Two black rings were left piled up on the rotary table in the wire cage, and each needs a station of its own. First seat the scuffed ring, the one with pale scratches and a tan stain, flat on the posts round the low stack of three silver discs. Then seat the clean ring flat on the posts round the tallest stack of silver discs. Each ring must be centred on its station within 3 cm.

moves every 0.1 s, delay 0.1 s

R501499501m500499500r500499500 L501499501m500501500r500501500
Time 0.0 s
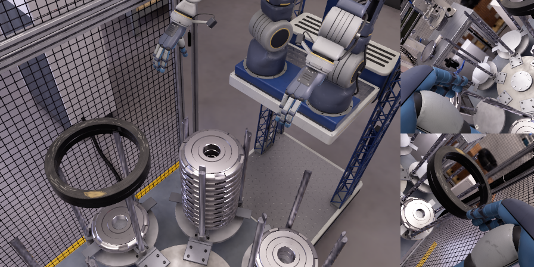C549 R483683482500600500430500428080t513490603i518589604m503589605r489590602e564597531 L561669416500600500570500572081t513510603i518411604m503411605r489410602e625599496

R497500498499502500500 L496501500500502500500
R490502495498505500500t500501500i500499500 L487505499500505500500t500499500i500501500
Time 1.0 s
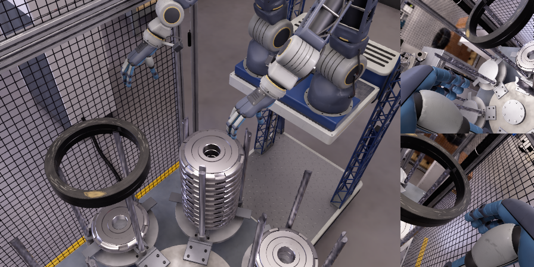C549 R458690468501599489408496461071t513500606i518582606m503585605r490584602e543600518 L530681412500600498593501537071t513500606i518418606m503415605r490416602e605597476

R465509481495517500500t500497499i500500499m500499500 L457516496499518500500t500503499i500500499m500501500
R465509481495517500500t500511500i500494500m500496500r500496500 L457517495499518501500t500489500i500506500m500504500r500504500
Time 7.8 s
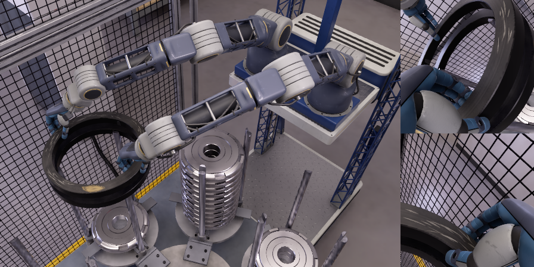C549 R399712434488595471407500537021t511523604i512557605m502557605r489555602e505656469 L460713404498600496590500455022t512478604i516444604m503444605r490441602e557650423

R537497490499499499500 L539495493499498500500
R547498488499498499500 L549495491499497499500
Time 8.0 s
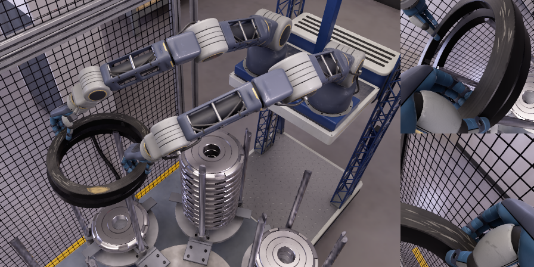C549 R404712432488595471407500537021t511523604i512557605m502557605r489555602e510653467 L465713403498600495590500456022t512478604i516444604m503444605r490441602e561646421

R552497486499498499500 L554495489
R553498486 L555495489499497500500
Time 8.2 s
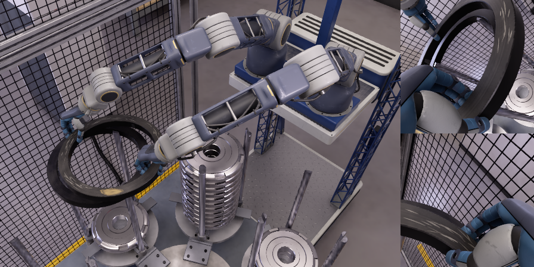C549 R413712429490595470407501536021t511523604i513557605m502557605r489555602e518647464 L475712401499600494591499458022t512478604i516444604m503444605r490441602e570640419

R553498485499498499500 L555496489499497499500
R553498485 L555495490
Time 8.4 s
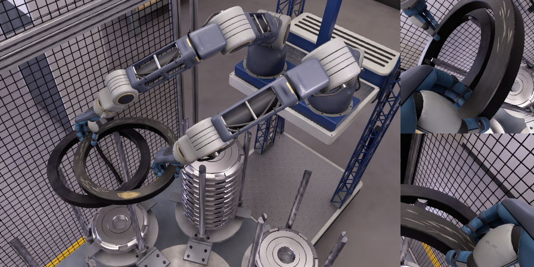C549 R425712426490595469406502535021t511523604i513557605m502557605r489555602e527642461 L486711398499600493591499459022t512478604i516444604m503444605r490441602e579635417

R552498486499498499500 L554495490499498499500
R553498485499498499500 L555495489499497499500
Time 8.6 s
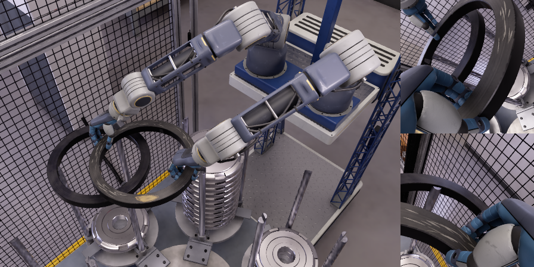C549 R436712423491594468406502533021t511523604i513557605m502557605r489555602e536638460 L498711396500600493592497460022t512478604i516444604m503444605r490441602e588630417

R553497486499498499500 L555495490499497499500
R553498486500498499500 L555495489499497499500
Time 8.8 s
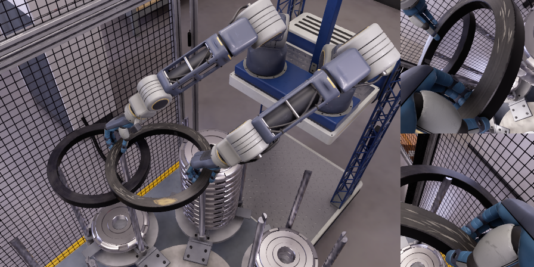C549 R447712419492594467405503532021t511523604i513557605m502557605r489555602e544635459 L510710393500600492592497462022t512478604i516444604m503444605r490441602e597627418

R552498486500498499500 L554496490
R552498485499499499500e542499498 L554496490499498499500
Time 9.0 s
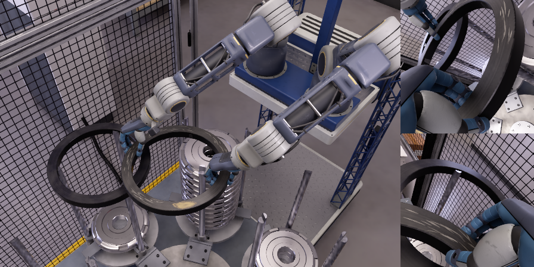C549 R458712416493594467405504530021t511523604i513557605m502557605r489555602e553633459 L521710391501600491593496463022t512478604i516444604m503444605r490441602e606624419

R553498485499499498500e541500500 L555495490499497499500t505462481i501519492m500512495r500508498
R553499486499498498500 L555495489499497499500
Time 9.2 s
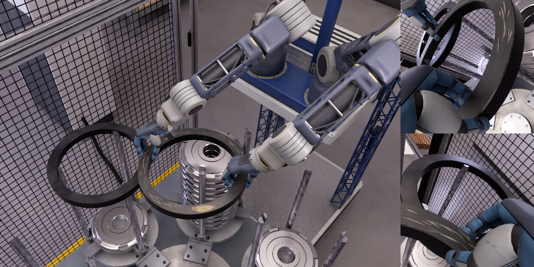C549 R469712413494594466404504529021t511523604i513557605m502557605r489555602e562632459 L533709389502600491593495464022t512478604i516444604m503444605r490441602e614622421

R552498486499498499500 L554495490499497499500
R552498486499498499500 L554496490
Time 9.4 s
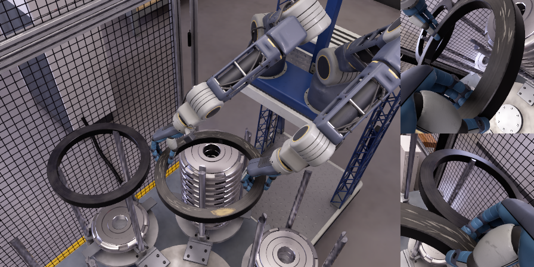C549 R481712409496594465404506527021t511523604i513557605m502557605r489555602e571632459 L544709386502599490594494466022t512478604i518444604m503444605r489441602e622620424

R552498485499498499500 L554495490499498499500
R552498485499498499500 L554496490499497499500
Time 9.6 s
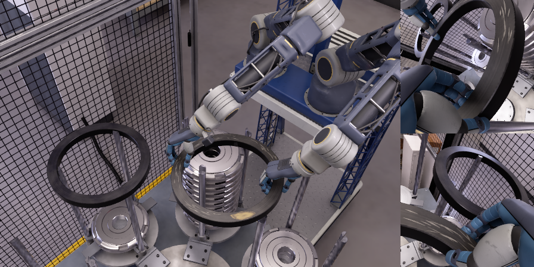C549 R492712406497593465404507526021t511523604i513557605m502557605r489555602e579632461 L556708384503599489594493468022t512478604i518444604m503444605r489441602e629619427

R553498486t503539479 L554495490499497499500
R552499486499498499500 L554496490
